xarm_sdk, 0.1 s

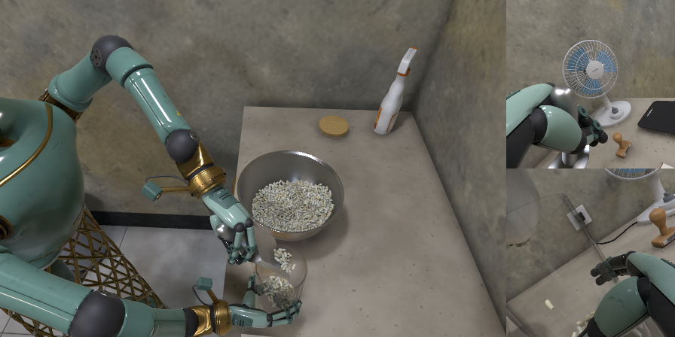R 560 -103 66, 58 79 -20, 81 -59 1, 81, tips 13 -18 99, 18 89 103, 4 88 106. L 483 -148 277, 13 -51 -85, -81 44 -39, 0, tips 12 -45 101, 17 -33 102, 4 -40 104. Camera 522 -409 771, -3 68 -73, 100 5 0
right.set_servo_cartesian([560.3, -103.4, 65.5, 178.2, -78.7, 55.4])
right.set_gripper_position(850)
right.move_thumb(12.7, -18.0, 99.0)
right.move_index(18.4, 89.0, 103.3)
right.move_middle(3.9, 87.8, 106.2)
left.set_servo_cartesian([483.5, -147.6, 276.8, -155.5, -20.6, -127.7])
left.set_gripper_position(0)
left.move_thumb(12.1, -44.7, 100.5)
left.move_index(17.0, -33.1, 101.7)
left.move_middle(4.0, -39.7, 103.9)

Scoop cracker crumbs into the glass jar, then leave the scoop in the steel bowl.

right.set_servo_cartesian([560.5, -103.5, 65.5, 179.1, -78.6, 54.5])
right.set_gripper_position(830)
right.move_thumb(11.3, -11.8, 101.1)
right.move_index(17.5, 76.4, 106.2)
right.move_middle(4.1, 75.8, 106.5)
left.set_servo_cartesian([474.3, -145.6, 277.7, -153.9, -17.1, -131.2])
left.move_thumb(21.2, -67.6, 85.4)
left.move_index(14.1, -15.6, 89.1)
left.move_middle(4.2, -31.0, 98.7)
